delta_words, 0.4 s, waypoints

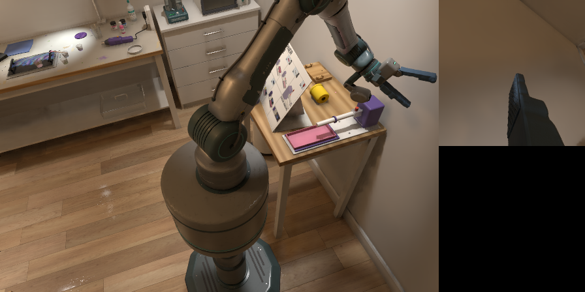R 548 672 725, 68 48 -55, -48 86 15, 90. Base. Camera 1843, -7 75 66, 100 10 0

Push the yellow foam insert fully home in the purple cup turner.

R left 25 down 17 near 12 tipaway 32 cw 40 tipright 10 B500500500
